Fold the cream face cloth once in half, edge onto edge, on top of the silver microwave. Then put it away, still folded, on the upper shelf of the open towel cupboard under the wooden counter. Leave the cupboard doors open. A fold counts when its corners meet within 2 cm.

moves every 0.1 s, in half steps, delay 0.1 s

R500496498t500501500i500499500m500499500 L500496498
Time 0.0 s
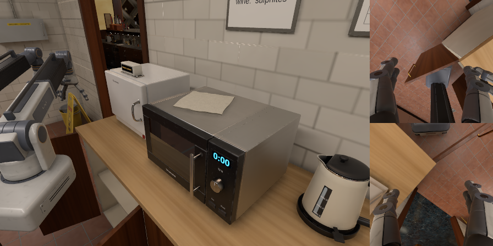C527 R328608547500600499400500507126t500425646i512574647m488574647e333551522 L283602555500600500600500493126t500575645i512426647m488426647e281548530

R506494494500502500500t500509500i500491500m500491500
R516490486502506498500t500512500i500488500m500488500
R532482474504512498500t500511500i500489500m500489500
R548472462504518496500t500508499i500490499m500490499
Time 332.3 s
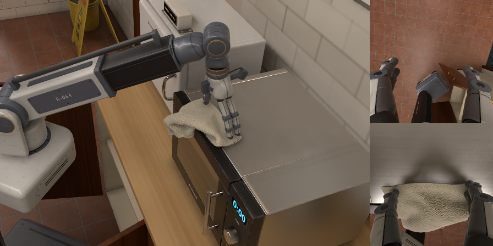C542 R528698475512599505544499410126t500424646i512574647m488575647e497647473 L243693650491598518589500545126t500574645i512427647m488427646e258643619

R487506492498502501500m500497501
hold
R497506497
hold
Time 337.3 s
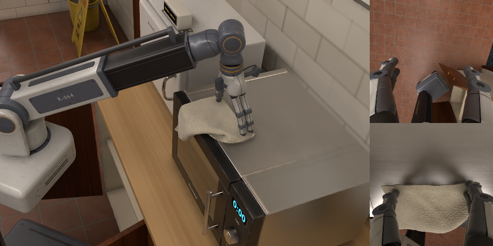C542 R540698479511599504544499410126t500425645i512574647m488574647e511646478 L243693650491598518589500545126t500574645i512427647m488427646e258643619

R534504513
R529504511
R522504509m500497501
R515504505t500503501
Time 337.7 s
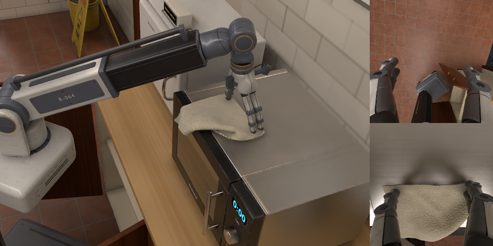C542 R546698482512599505544499410126t500426646i512574647m488575647e516646479 L243693650491598518589500545126t500574645i512427647m488427646e258643619

R508504504t500502501
R504504501m500498500
Rt500501500
hold
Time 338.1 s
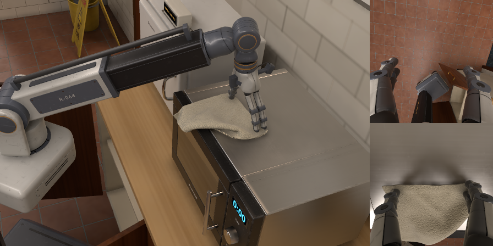C542 R548698482512599505544499410126t500426646i512574647m488573646e517646479 L243693650491598518589500545126t500574645i512427647m488427646e258643619

Rt500501500
R505504502499500496500
R510504505
R516504509501500496500m500499501
R523504511502500493500t500502501
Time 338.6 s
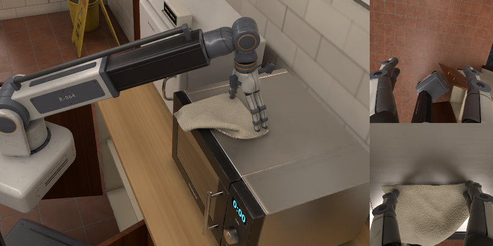C542 R549698483514599505544499410126t500425645i512574647m488573646e517646480 L243693650491598518589500545126t500574645i512427647m488427646e258643619

R528502513502500493500
R533502516501500491500t500503501
R536504517503500490500
R534504520503498490500
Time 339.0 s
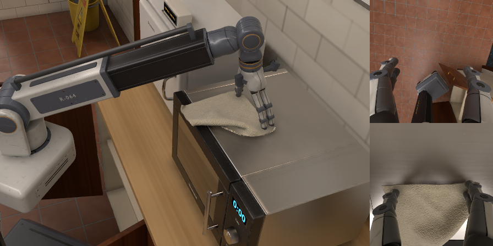C542 R555698486519598507544498410126t500425645i512574647m488574647e520646481 L243692650491598518589500545126t500574645i512427647m488427646e258643619

R534504520503498490500
R536504519503498490500t500503502
R536502517501500491500
R534502518501500491500
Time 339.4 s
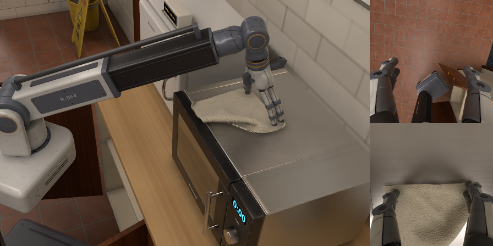C542 R562698490524596510545498411126t500426646i512574647m488574647e524647483 L243693650491598518589500545126t500574645i512427647m488427646e258643619

R531504517501498491500
R526504514502498493500t500503501
R520504510502500493500
R515504505
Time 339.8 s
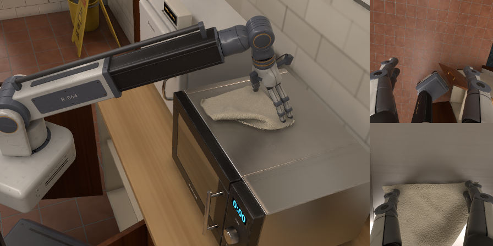C542 R568698493529595512545498411126t500426646i512574647m488574647e527647485 L243693650491598518589500545126t500574645i512427647m488427646e258643619

Rt500502500m500499500
R504504501t500501500
Rm500500501
Rt500501500m500500501
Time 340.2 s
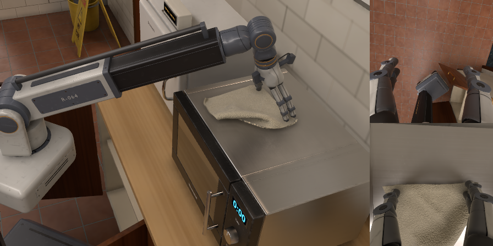C542 R569698494530595513545498411126t500426646i512574647m488574647e527647485 L243692650491598518589500545126t500574645i512427647m488427646e258643619

hold
R500498500t500501501m500499500
R499490498
R497478497t500502501
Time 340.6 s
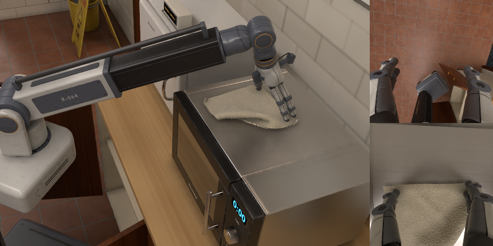C542 R569697494530595512545497411126t500426646i512574647m488574647e527647485 L243692650491598518589500545126t500574645i512427647m488427646e258643619

R494466494500502500500t500501501
R487458488501510502500t500499500
R480458479499516504500t500498499
R475464471500524506500t500498499
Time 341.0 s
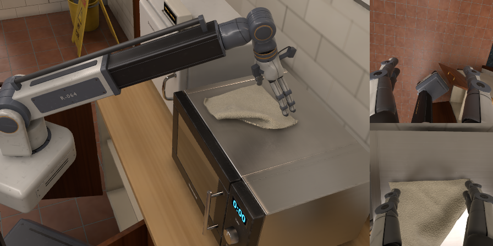C542 R567690491529595510540498408126t500426646i512574647m488573647e525640484 L243692650491598518589500545126t500574645i512427647m488427646e258643619

R472468463503530508500
R471472459503536509500
R468474458501538510500
R468476458502538512500
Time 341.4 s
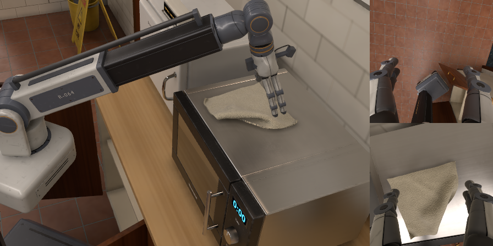C542 R560684483525597505516501401126t500425646i512574647m488573647e522634480 L243692650491598518589500545126t500574645i512427647m488427646e258643619

R468476458502536512500
R468474458501536510500
R468474458501536510500
R472478461501534510500
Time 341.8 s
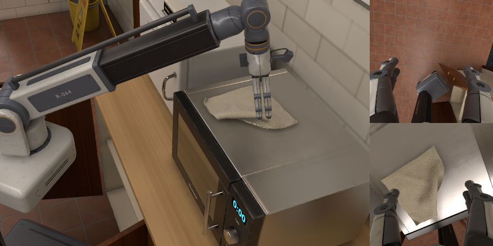C542 R554679475519598501489503401126t500425646i512574647m488573647e519629475 L243692650491598518589500545126t500574645i512427647m488427646e258643619

R476480468501528508500
R481486477500520506500
R488490485501514504500
R495494491
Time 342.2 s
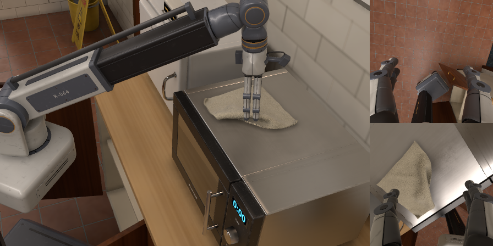C542 R550676469514599499473503404126t500425646i512574647m488573647e518627471 L243692650491598518589500545126t500574645i512427647m488427646e258643619

hold
hold
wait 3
R500500500
hold
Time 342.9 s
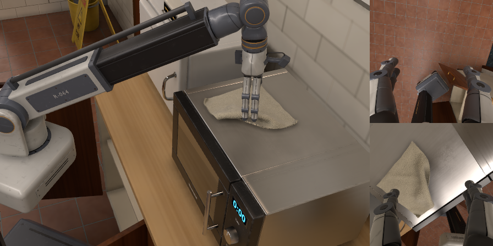C542 R550676469514599499473503404126t500425646i512574647m488573647e519626471 L243692650491598518589500545126t500574645i512427647m488427646e258643619

hold
R498498501
hold
R500498500t500504500i500496500m500496500
R503502503500496500500t500512500i500488500m500489500
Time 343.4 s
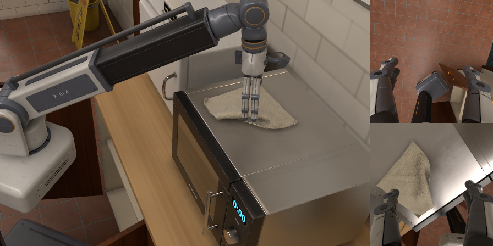C542 R550676469514599499473503404126t500426646i512573647m488573647e519627471 L243692650491598518589500545126t500574645i512427647m488427646e258643619

R505508507497492499500m500489500
R509516514497486497500t500510499i500489499m500490499
R516524520496480495500t500507499i500489499m500490499
R520532527494474496500t500506500i500489500m500490500
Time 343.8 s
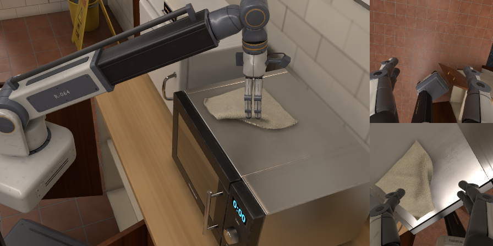C542 R552680472516599499482502402102t500439646i512558646m488559647e519630474 L243692650491598518589500545126t500574645i512427647m488427646e258643619

R521536531494472496500t500506500i500488500m500489500
R521534529494474496500t500506500i500487500m500488500
R517528524494478496500t500507500i500488500m500489500
R512520517496482495500t500508500i500495500m500489500
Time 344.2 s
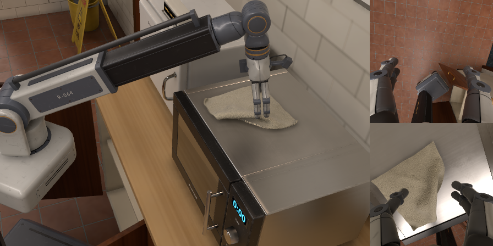C542 R556687478519598497501497400081t500446646i512544646m488545647e521636480 L243692650491598518589500545126t500574645i512427647m488427646e258643619

R508512510499488496500t500509500i500495500m500495500
Rt500509500i500496500m500495500
Rt500509500
R500498500t500501500i500497500m500496500
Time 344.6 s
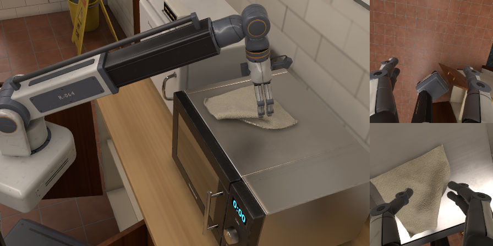C542 R558689479521598498506497400065t500457646i512539646m488539647e522638481 L243692650491598518589500545126t500574645i512427647m488427646e258643619

Rt500513498i500487498m500487498
Rt500502500i500498500m500498500
Rt500515498i500491499m500492499
Rt500497501i500506501m500507501
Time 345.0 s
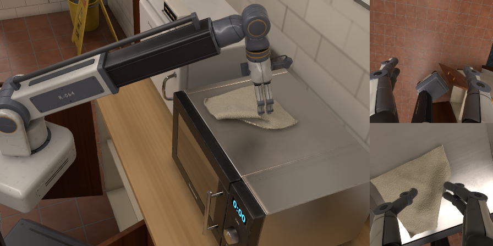C542 R558689480521598498506497400052t500464645i512533646m488532646e522638481 L243692650491598518589500545126t500574645i512427647m488427646e258643619

hold
hold
Rt500497500m500503500
hold
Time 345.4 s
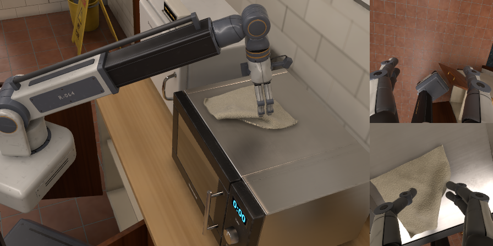C542 R558689480521598498506497400060t500461646i512537647m488538647e522638481 L243692650491598518589500545126t500574645i512427647m488427646e258643619

hold
R497500499
R497504499498500501500
R499510496498502501500
R499516498
R499518498497502499500
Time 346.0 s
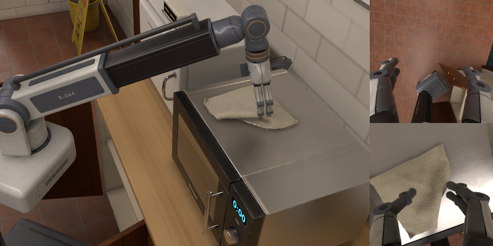C542 R557691479520598497505496400060t500461646i512538647m488538647e522640481 L243692650491598518589500545126t500574645i512427647m488427646e258643619

R500518500497502499500
R501516502
R499514504498502501500
R500510506
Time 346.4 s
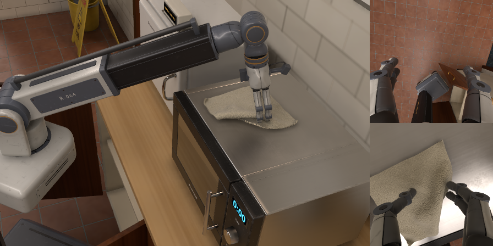C542 R558695479521598495504495400060t500461646i512538647m488538647e521644482 L243692650491598518589500545126t500574645i512427647m488427646e258643619

R501506508
R500504506
hold
hold
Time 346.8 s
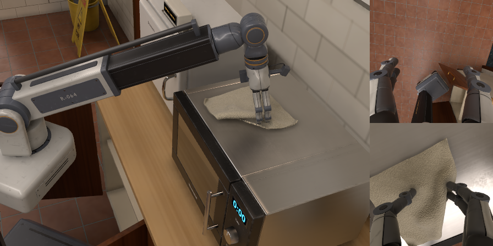C542 R558696481520598495503494400060t500461646i512538647m488538647e522645484 L243692650491598518589500545126t500574645i512427647m488427646e258643619

R500498500
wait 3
R499502498
R499508498
R499510498
